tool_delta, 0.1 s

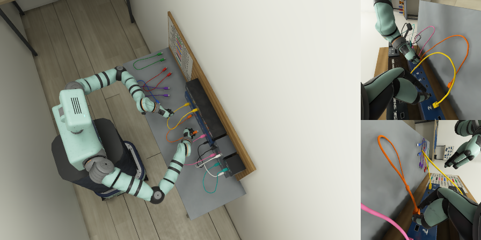R 115 1607 516, 64 70 32, -40 -5 91, 3, tips 12 27 104, 13 49 106, 6 38 53. L -27 1548 635, 49 70 51, -72 0 70, 0, tips 13 -32 105, 14 -47 106, 5 -37 62. Base. Camera 2576, 2 94 35, 100 -2 0

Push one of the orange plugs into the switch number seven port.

R489498507500500500497t502511497i502487496 L500500500t500500500m500500500 B500500500
